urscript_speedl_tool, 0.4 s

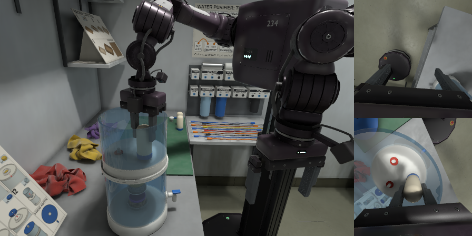R -82 246 496, 0 100 0, 91 0 -42, 41. L 210 276 319, 0 100 1, -98 0 -19, 110. Base. Camera 1322, 1 36 93, 100 -3 0

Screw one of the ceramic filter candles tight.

speedl(in_tool([-0.001, 0.001, -0.001, 0.00, 0.00, 0.24]), a=5) # right
rq_move(126) # right
speedl(in_tool([0.000, 0.000, 0.000, 0.00, 0.00, 0.00]), a=5) # left
rq_move(0) # left
set_base([0.000, 0.000, 0.000])
